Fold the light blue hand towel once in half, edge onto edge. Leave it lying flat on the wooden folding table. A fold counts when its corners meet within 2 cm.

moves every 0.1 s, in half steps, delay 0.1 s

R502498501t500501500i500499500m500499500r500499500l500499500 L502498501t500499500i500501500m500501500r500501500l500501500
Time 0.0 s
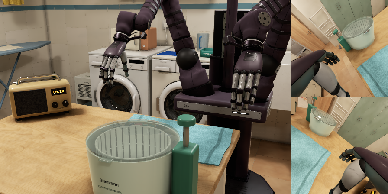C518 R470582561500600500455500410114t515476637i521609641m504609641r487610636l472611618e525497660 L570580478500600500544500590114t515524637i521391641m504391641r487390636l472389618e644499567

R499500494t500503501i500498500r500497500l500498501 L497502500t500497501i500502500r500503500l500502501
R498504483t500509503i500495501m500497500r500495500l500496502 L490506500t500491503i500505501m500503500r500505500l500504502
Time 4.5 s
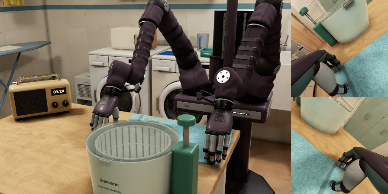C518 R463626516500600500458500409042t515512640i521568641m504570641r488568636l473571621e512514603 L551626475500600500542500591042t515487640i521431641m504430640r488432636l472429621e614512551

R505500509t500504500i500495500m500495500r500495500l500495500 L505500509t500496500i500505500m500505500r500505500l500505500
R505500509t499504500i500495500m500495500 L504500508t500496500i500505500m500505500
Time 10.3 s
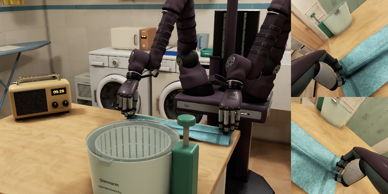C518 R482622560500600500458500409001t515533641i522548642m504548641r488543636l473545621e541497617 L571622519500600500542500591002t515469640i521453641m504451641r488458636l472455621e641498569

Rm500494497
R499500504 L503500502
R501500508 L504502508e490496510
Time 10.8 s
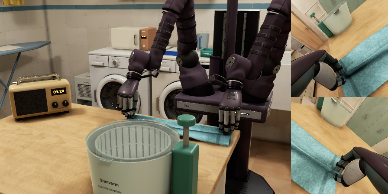C518 R482623561500600500458500409001t515532641i522548642m504548641r488543636l473545621e541497617 L571623520500600500542500591003t515469640i521452641m504451641r488457636l472455621e640498570

R499498504t501501498i499503498m500504499r500509500l500509500 L502498504t500498499i500496499m500496499r500491500l501494499
R498494499t500497499i499506498m500507499r500512500l500512500 L500494497t500502499i500493499m500494499r500491499l500490500
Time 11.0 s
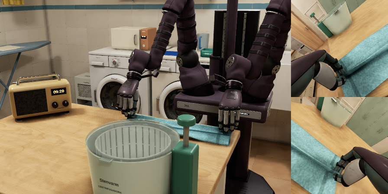C518 R482623561500600500458500409003t515532640i522551641m504550640r488549636l473551621e541497618 L571623520500600500542500591005t515469640i521449641m504449641r488452636l473451620e639497571

R498490496t500495499i499507498m500507499r500510500l500506499 L499490494t500505499i499491499m500492499r500488500l500492500
R497488495t500493500i499508500m500507500r500508500l500507500 L498486493t500506500i500492500m500493500l500492500
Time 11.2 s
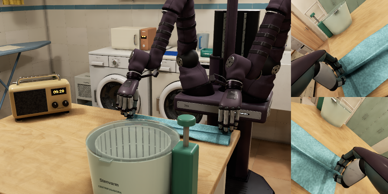C518 R482622561500600500458500409011t515529639i521555640m504555640r488555636l473556620e541497618 L571622520500600500542500591013t515472639i521444640m504444640r488445636l473445621e639497571

R498486493t500493500i500507500m500506500r500507500l500508500 L497486495t500506500i500493500m500494500r500492501l500492500
R498486493 L497488495i500497500l500493500
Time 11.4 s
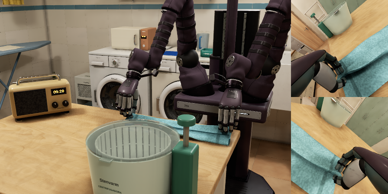C518 R481621560500600500458500409020t515525639i521560640m504559640r488560636l473562621e540496620 L571621519500600500542500591020t515475639i521440640m504440640r488441636l473440621e639497571

R498490493t500495500i500504500m500505500r500505500l500507500 L498490493t500505500i500496500m500496500r500494500l500492500
R497494490 L496494492
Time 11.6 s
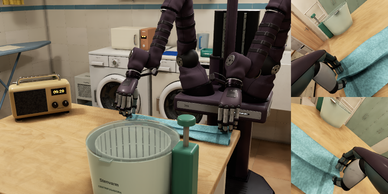C518 R481620560500600500458500409023t515523639i521561640m504561640r488561636l473564621e539496621 L570620519500600500542500591023t515477639i521439640m504439640r488439636l473436621e639497572

R496498492t500495500i500505500m500505500r500505500l500505500 L497498490t500505500i500495500m500495500r500495500l500494500
R496502492i500503500 L496504492
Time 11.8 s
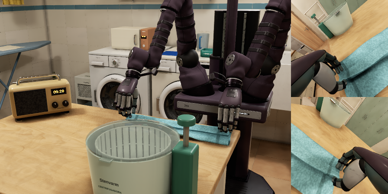C518 R481620559500600500458500409028t515520639i521564640m504564640r488564636l473567621e539496620 L570620518500600500542500591028t515479640i521436640m504436640r488435636l473433621e639497572

R496508492t500495500i500505500m500505500r500506500l500505500 L496508492t500505500i500495500m500495500r500495500l500495500
R497512490503500500500r500504500 L496512492504500498500t500504500
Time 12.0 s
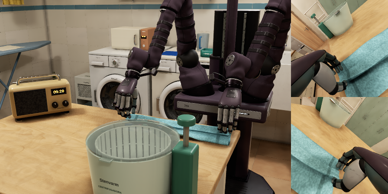C518 R480621558500600500458500409035t515517639i521567640m504567640r488568636l473571621e539496619 L570621517500600500542500591035t515483639i521433640m504433640r488432636l473429621e638497571

R497514495507500498500t500495500i500505500m500505500r500505500l500505500 L498512493507500498500t500505500i500496500m500495500r500495500l500496500
R500510503508500496500l500503500 L503510502508500496500
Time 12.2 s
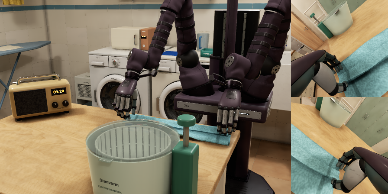C518 R480622557500600502458502409039t515515639i521569640m504569640r488570636l473572621e538497618 L569622516501600502542498591039t515485639i521431640m504431640r488430636l473428621e637498570

R506506515508500496500t500497500 L508508516508500496500t500503500i500498500l500498500
R515502530508500496500l500501500 L514502531509500495500
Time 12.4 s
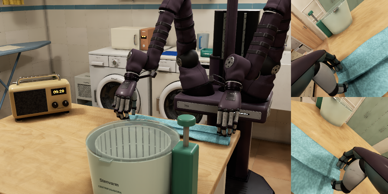C518 R481623559502600505458505409043t515513639i521571640m504571640r488572636l473574621e536497619 L570623518502600505542495591043t515487639i521429640m504429640r488428636l473426621e636498570

R520500539508500496500 L518500539509500495500l500499500e498490529
R519496540508500496500 L519500540508500496500e483484545
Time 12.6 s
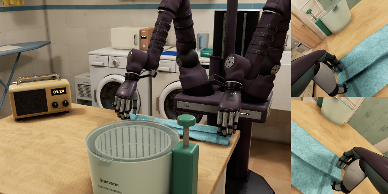C518 R482623562503600507458507410044t515513639i521571640m504571640r488572636l473575621e535496622 L572623521503600507542492590044t515487639i521429640m504429640r488428636l473426621e636497572

R517496536508500496500 L514500537507500498500e463482560
R517496534 L513498533e445482574
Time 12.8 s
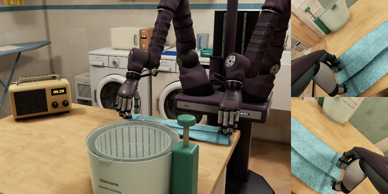C518 R483623565504600509458510410044t515513639i521571640m504571640r488572636l473575621e534495626 L573623524504600509542490590044t515488639i521429640m504429640r488428636l473425621e634496576

R517496536507500498500 L516494535505500497500e441484586
R520492543507500498500 L522488543508500496500e451486589
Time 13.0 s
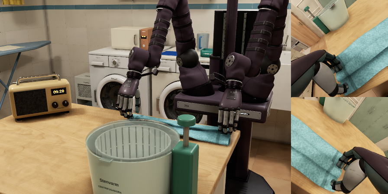C518 R484622567504599510458511410044t515513639i521571640m504571640r488572636l473575621e533495629 L573623526504599510542489590044t515488639i521429640m504429640r488428636l473425621e630494582

R520486546508500496500 L524484544508498496500
R519482540508500496500 L523480538508498496500
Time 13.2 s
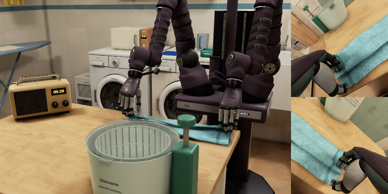C518 R486621571505599512458513410044t515513639i521571640m504571640r488572636l473575621e532494635 L575622530505599513542486590044t515488639i521429640m504429640r488428636l473425621e627493589

R515478532 L519478530507498495500
R513476525507500498500t500498500i500502500m500502500r500502500l500502500 L514474524505500497500t500502500i500497500m500498500r500498500l500498500e491496557
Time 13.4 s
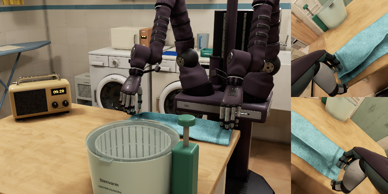C518 R487619573506599514458515410044t515512639i521571640m504571640r488572636l473575621e530494642 L577620532506599514541484590044t515488639i521429640m504429640r488428636l473425621e626493594

R511472519 L509468517e495498555
R509468515504498498500 L507464513
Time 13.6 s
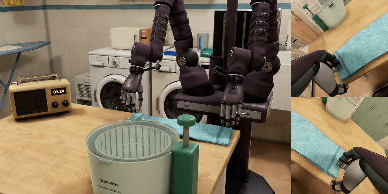C518 R488618575506599515458516411046t515511639i521572640m504573640r488573636l473576621e529494647 L577618534507599515541483590047t515489639i521427640m504427640r488427636l473424621e625492598

R507464511 L505462509
R508462509 L505460509
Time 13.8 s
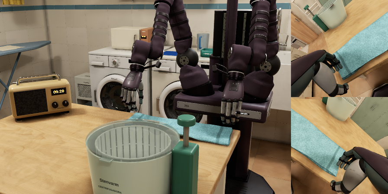C518 R488615576507599515459517411047t515511639i521573640m504573640r488574636l473576621e529494649 L578616534507599515541483590048t515489639i521426640m504427640r488426636l473424621e626492602

R507450508501500498500t500497500i500503500m500503500r500503500l500503500e540490514 L505450507t500503500i500498500m500497500r500497500l500497500e482506575
R505424504e561488512 L505424504501500498500e462516610
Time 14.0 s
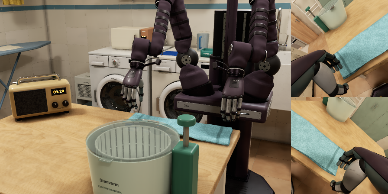C518 R488611576507599516459517411050t515509639i521574640m504575640r488575636l473578621e532494651 L578611535507599516541483590051t515491639i521425640m504425640r488425636l473422621e625492607

R504398501t500495500i500505500m500505500r500505500l500505500e580486512 L500400503t500505500i500496500m500495500r500495500l500495500e451526627
R504386495l500503500e584488510 L497386500500500500500e471526609
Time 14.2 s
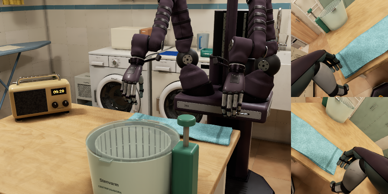C518 R488604577507598516458517411056t515507639i521577640m504577640r488578636l472581621e538492651 L578604535508598516541483589056t515493639i521423640m504422640r488422636l473419621e622494616

R505392494t500496500i500504500m500504500r500504500l500504500e573492504 L497392498t500504500i500496500m500496500r500496500l500496500e493518573
R503414492e554496499 L498414496e508508539
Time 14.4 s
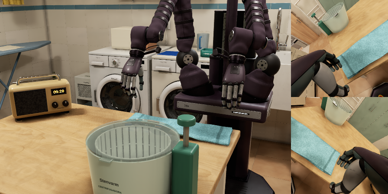C518 R488597576507599516458517411059t515505639i521579640m504579640r488579636l472582621e544492652 L578597535507599515541483589059t515495639i521422640m504421640r488421636l473418621e620496624

R502440494e535498497 L501442496e509502517
R501466496e518498496 L502468497
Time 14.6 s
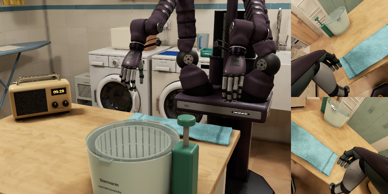C518 R488591576507599516459517411061t515504639i521580640m504580640r488581636l472584621e548491652 L577591534507599515541483590062t515496640i521420640m504420640r488419636l473416621e621496626

L501484498
hold
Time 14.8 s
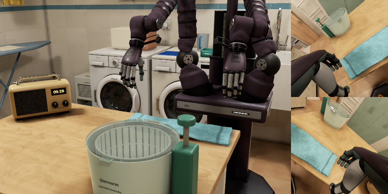C518 R488590575507598516459517411062t515504639i521580640m504580640r488581636l472584621e548491652 L578590534507598516541483590062t515496640i521420640m504420640r488419636l473416621e622496626

hold
hold
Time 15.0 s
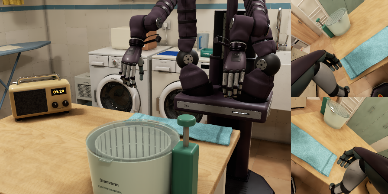C518 R488589575507598516459518411062t515504639i521580640m504580640r488581636l472584621e549491652 L577589534507598516541483589062t515496640i521420640m504420640r488419636l473416621e622496626

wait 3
R500500500 L503502500
hold
hold
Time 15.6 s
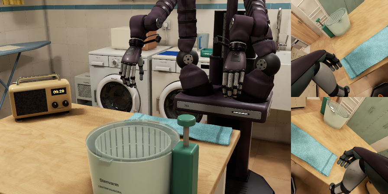C518 R488590575507598516459518411062t515504639i521580640m504580640r488581636l472584621e548491652 L578590534507598516541483589062t515496640i521420640m504420640r488419636l473416621e622496626

L500500500
hold
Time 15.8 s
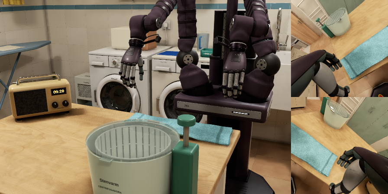C518 R488590575507598516459518411062t515504639i521580640m504580640r488581636l472584621e548491652 L578590534507598516541483589062t515496640i521420640m504420640r488419636l473416621e622496626

hold
L502498501
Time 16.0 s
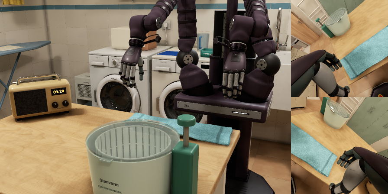C518 R488590575507598516459518411062t515504639i521580640m504580640r488581636l472584621e548491652 L577590534507598516541483589062t515496640i521420640m504420640r488419636l473416621e621496626

R502498501
hold
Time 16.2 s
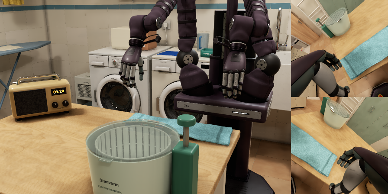C518 R488590575507598516459518411062t515504639i521580640m504580640r488581636l472584621e548491652 L577590534507598516541483589062t515496640i521420640m504420640r488419636l473416621e621496626

hold
hold
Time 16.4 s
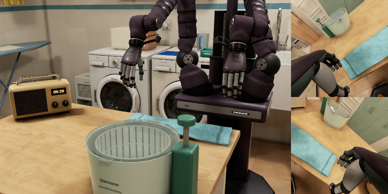C518 R488590575507598516459518411062t515504639i521580640m504580640r488581636l472584621e548491652 L577590534507598516541483589062t515496640i521420640m504420640r488419636l473416621e621496626

done
